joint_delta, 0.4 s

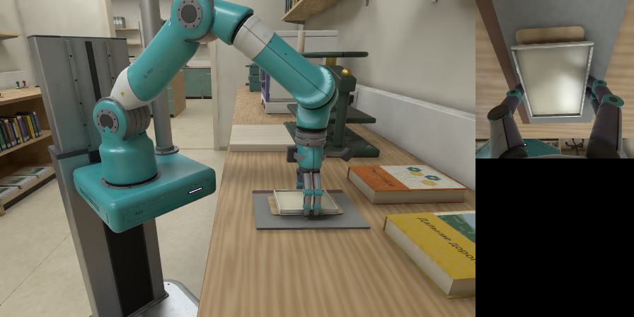R joints -29 39 88 -17 61 56, 445 215 26, 0 0 -100, 73 -68 0, 85, tips 0 -50 123, 10 49 124, -10 49 124. Torso joints 527. Camera 727 -253 317, -68 65 -35, 69 72 -1

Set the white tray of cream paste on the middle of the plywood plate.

R498501501500495503509t500495500i500505500m500505500
